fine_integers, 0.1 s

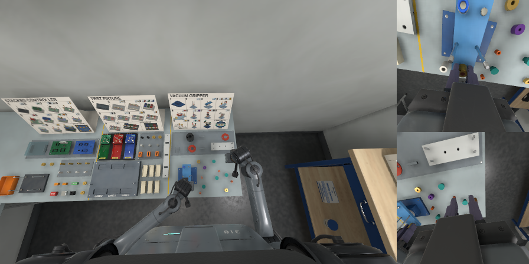R 297 -201 155, 0 0 -100, 0 -100 0, 28. L 158 74 80, 1 0 -100, 0 -100 0, 20. Base. Camera 212 -1 981, 31 -1 -95, -3 -100 0
29722,-20060,15498,-31378,-48,-33,2801,15755,7361,7966,31388,-33,81,2025,0,0,0

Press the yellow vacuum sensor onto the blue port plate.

29777,-20101,15544,-31381,-47,-40,2801,15881,7464,7304,31409,18,20,963,11,-7,-2
